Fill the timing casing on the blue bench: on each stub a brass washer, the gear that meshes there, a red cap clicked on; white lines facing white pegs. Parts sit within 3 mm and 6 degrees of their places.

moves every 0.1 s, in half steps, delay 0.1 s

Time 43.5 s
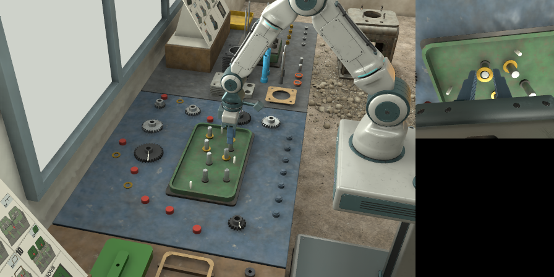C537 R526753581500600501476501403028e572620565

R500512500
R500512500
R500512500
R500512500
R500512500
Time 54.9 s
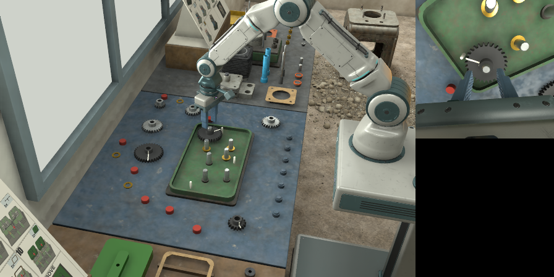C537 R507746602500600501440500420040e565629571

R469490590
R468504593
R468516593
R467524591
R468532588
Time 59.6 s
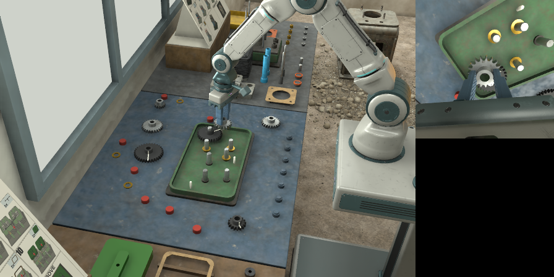C537 R522743589499600500442500418028e575617563

R525516456
R515518474
hold
R501502497
hold
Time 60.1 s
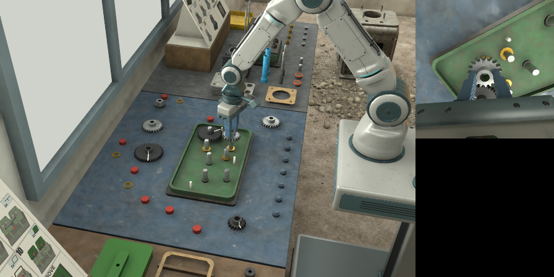C537 R526746581499600500443500418028e575616561

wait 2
R500500500
R500502500
R500506500
R500508500
R500510500
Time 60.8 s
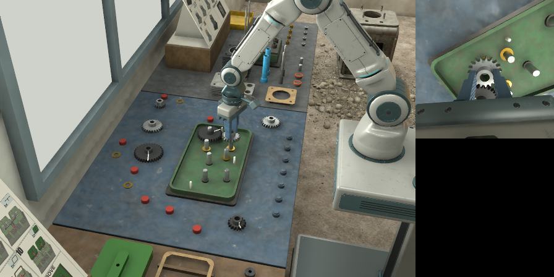C537 R526747581499600500443500418028e574617561

R500510500
R500510500
R500510500
R500510500
R500512500
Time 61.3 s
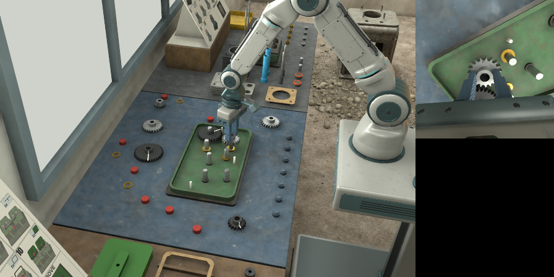C537 R526750581499600500443500418028e572619561

R500512500
R500510500
R500510500
R500510500
R500510500
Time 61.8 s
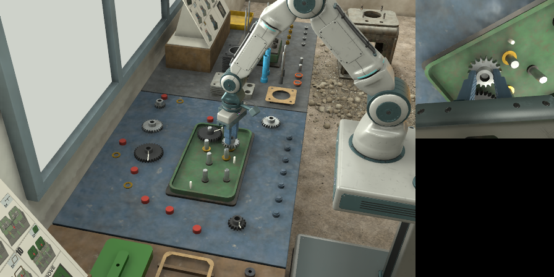C537 R526754581499600500443500418028e570621562

R500510500
R500510500
R500512500
R500510500
R500508500
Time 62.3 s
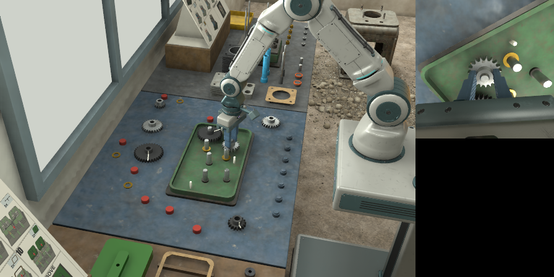C537 R526757581500600500443500418028e569623563

hold
hold
R500502500502500499514
R500502500502500499513
hold
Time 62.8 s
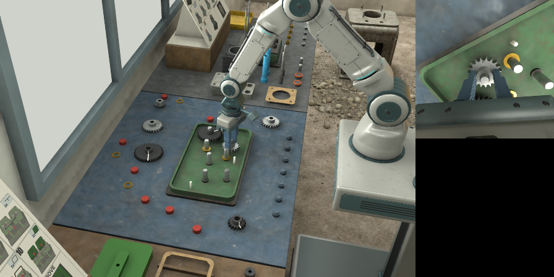C537 R526757581500600501443501418028e568623562

hold
hold
hold
hold
hold
R500484500
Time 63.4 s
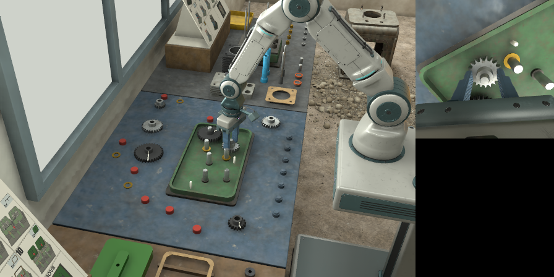C537 R526757581500600501443501418041e568623562

R501466502
R509444511
R522436524
R540444546
R555460562
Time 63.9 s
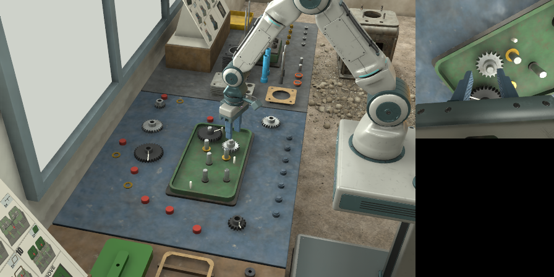C537 R530745585500600501443501418041e577615562

R562478574
R566492577
R569504577
R567510578
R567516578
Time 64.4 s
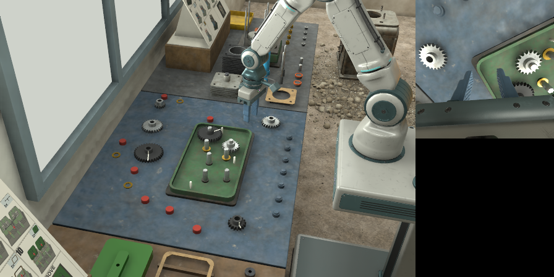C537 R547743604500600501443500418041e587612573

R565522575500500500500
R564532573
R561538568
R550546558
R536546543
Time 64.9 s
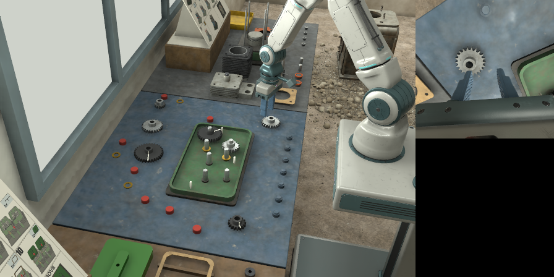C537 R563752622500600500443500418041e591617587

R523540526
R512530512
R505518504
hold
hold
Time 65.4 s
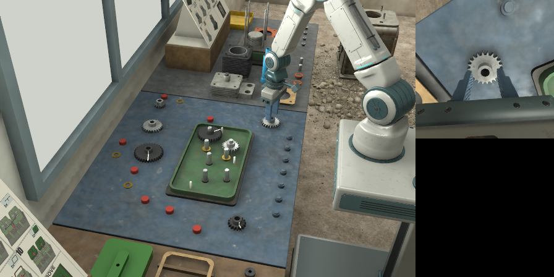C537 R566758625500600501443500418041e590621593

hold
R500502500
R500506500
R500510500
R500512500
R500512500
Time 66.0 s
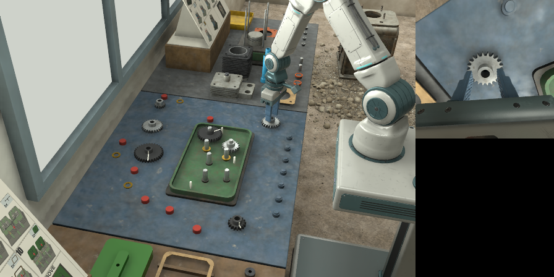C537 R566760625500600501443500418041e589622594

R500512500
R500512500
R500510500
R500506500
hold
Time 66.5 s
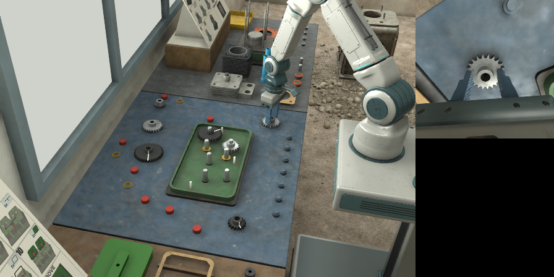C537 R566763625500600501443500418041e588624595

hold
R500500500500500500460
hold
hold
hold
hold
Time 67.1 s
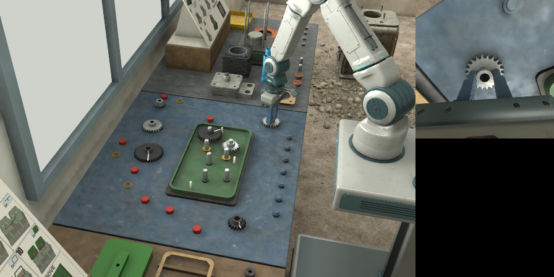C537 R566763625500600501443501418028e588624595

R496488498
R494472494
R477458481501498502500
R455452465
R432454448500496500500
R420458439500494500500
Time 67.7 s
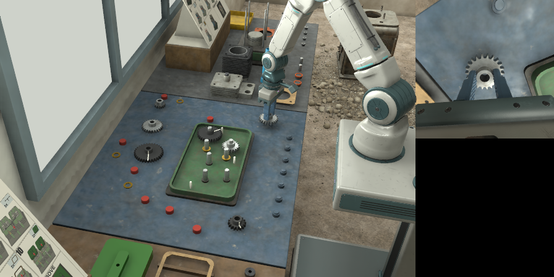C537 R560755621499600501444500417028e587618586

R415464435500492500500
R412468434500494500500
R413472432500494500500
R411474433500494500500
R412476434498492501500
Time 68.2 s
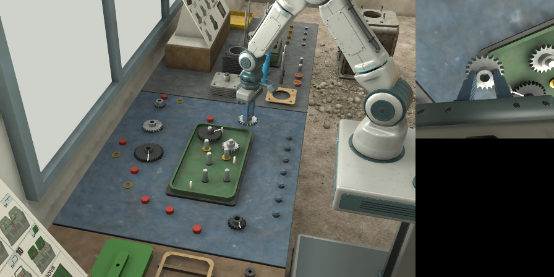C537 R538747604500600501449501414028e579617572

R411480433498494501500
R413484432500494500500
R412488430500494500500
R419494437500494500500
R431502449501494502500
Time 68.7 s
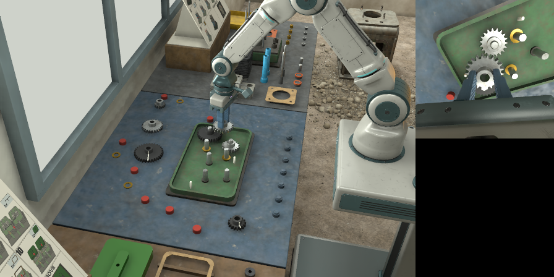C537 R515743587500600500453500412028e570621562

R451510462501494502500
R468516475
R486514490
hold
hold
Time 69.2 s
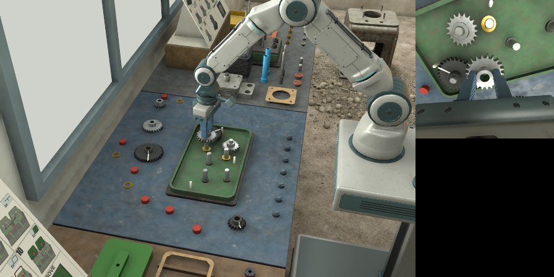C537 R505746580499600501456501410028e565625560

hold
R500498500
hold
R500502500
R500504500500498500500
R500508500
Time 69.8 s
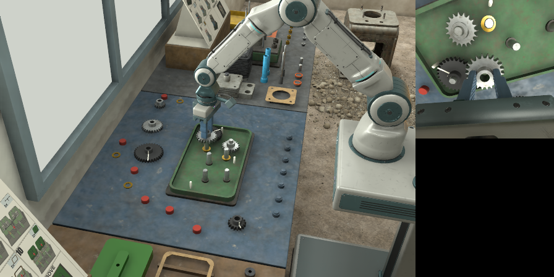C537 R505747580499600501456501410028e565626560

R500508500
R500510500
R500510500
R500510500
R500510500
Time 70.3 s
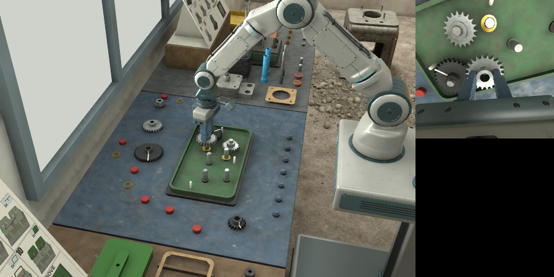C537 R505750580499600501457501410028e564627560

R500510500
R500510500
R500510500
R500510500
R500510500
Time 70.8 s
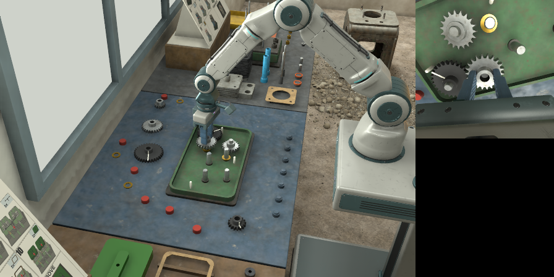C537 R505753580499600501457501410028e562629561

R500510500
R500510500
R500510500
R500510500
R500510500
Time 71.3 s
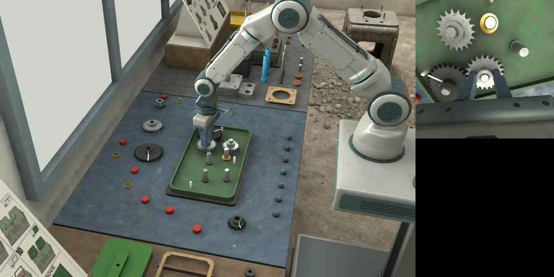C537 R505756580499600501457501410028e561631561

R500508500
hold
hold
R500498500
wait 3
R500500500500500500515
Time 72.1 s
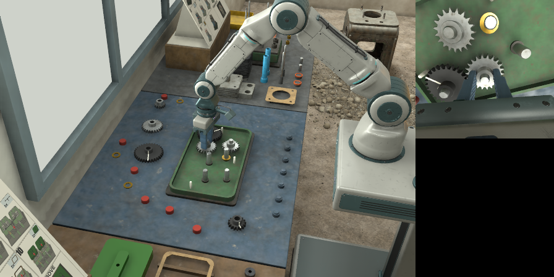C537 R505757580499600501457501410028e560632561

R500500500500500500513
hold
hold
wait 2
R500484500
R502464499497500499500
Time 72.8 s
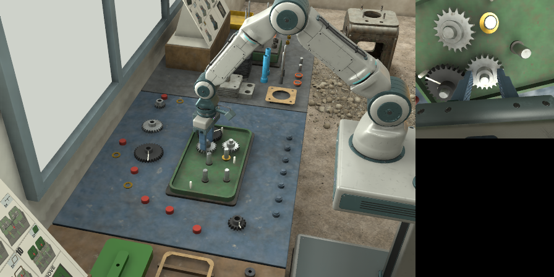C537 R505757580500600501457501410041e561631561

R506442487
R510434470
R516442438
R524458417
R529478402500498500500
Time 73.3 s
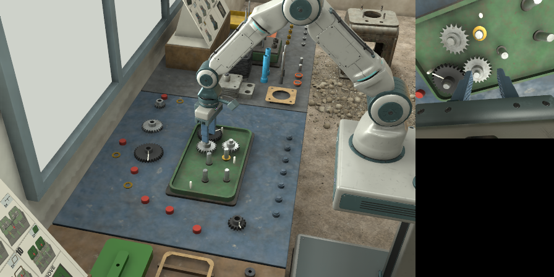C537 R508743569499600500457500410041e568621554

R528488398
R528498398500498500500
R528504398500498500500
R528510398499496498500
R528514398
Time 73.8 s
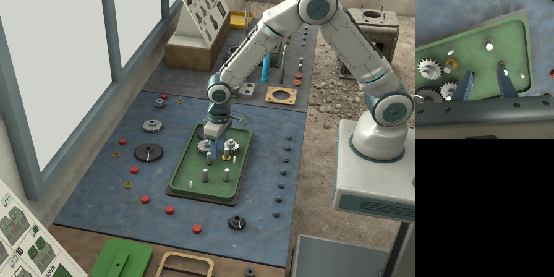C537 R515742543499600500459500409041e572616541

R528516398500498500500
R530520399500498500500
R528522400500496500500
R526526402
R528530400
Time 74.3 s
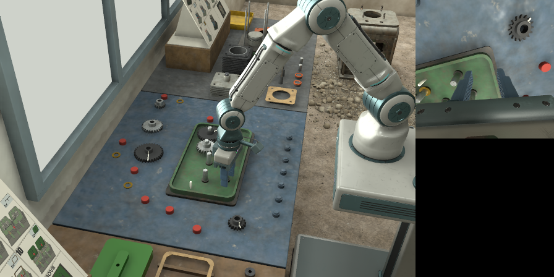C537 R522748518499600500461500408041e573618527

R528534405500498500500
R524536417500496500500
R518536435
R510532456
R509526476
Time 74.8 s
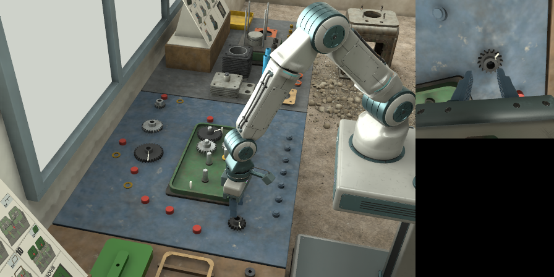C537 R527757499500600500463500407041e572623514

R504514491
hold
R500500500
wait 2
R500502500
R498506501500498500500
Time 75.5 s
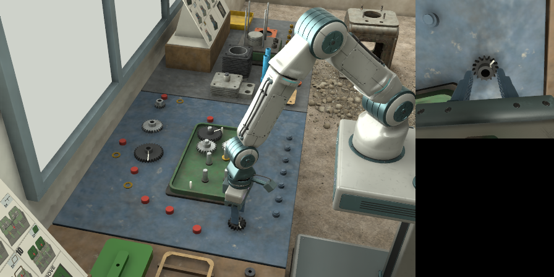C537 R527759497499600500463500407041e571624513

R497510499
R500512500
R500512500
R500512500
R500512500
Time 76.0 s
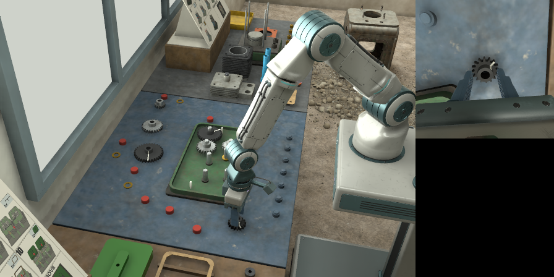C537 R527761497500600500463500407041e569626512

R500510500
R500506500
hold
hold
hold
